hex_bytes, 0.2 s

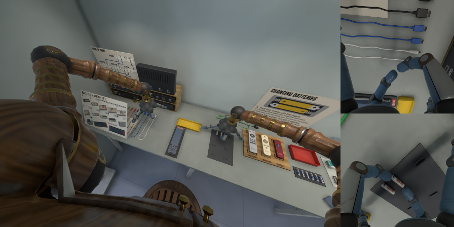R 415 827 436, 0 100 0, -34 0 -94, 41, tips 0 -31 163, 146 0 158, 0 30 162, -146 0 157. L -168 761 578, 0 100 -1, -50 1 87, 7, tips 0 13 163, 146 0 158, 0 -13 163, -146 0 158. Base. Head 20 52. Camera 840, 0 79 62, 100 0 0

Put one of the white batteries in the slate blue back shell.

8077FE817800800800C9C800800800800800800800800800800800800800800800800800800F6E800800800800800800800800800800800800800800800800800
